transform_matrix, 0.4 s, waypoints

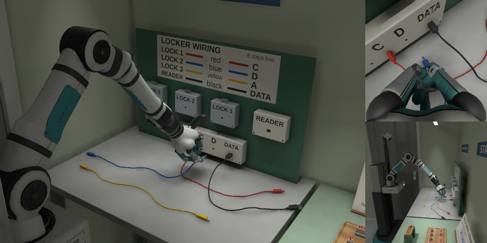R 745 -83 67, 55 -34 -76, -82 -6 -57, 15, tips 0 20 121, -21 6 82, 11 8 142, -11 7 141, 11 13 100. Base. Camera -394 -711 788, 77 48 -41, 53 -85 1
matrix: -0.152 -0.819 0.554 0.745 -0.937 -0.059 -0.343 -0.083 0.314 -0.571 -0.759 0.067; gripper: 0.015; thumb: 0.000 0.020 0.121; index: -0.021 0.006 0.082; middle: 0.011 0.008 0.142; ring: -0.011 0.007 0.141; little: 0.011 0.013 0.100
base: 0.000 0.000 0.000

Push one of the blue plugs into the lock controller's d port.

matrix: -0.048 -0.819 0.572 0.792 -0.938 -0.160 -0.307 -0.078 0.343 -0.552 -0.760 0.064; gripper: 0.000; thumb: 0.000 0.027 0.107; index: -0.020 0.006 0.092; middle: -0.003 0.005 0.135; ring: 0.002 0.004 0.135; little: 0.018 0.009 0.094
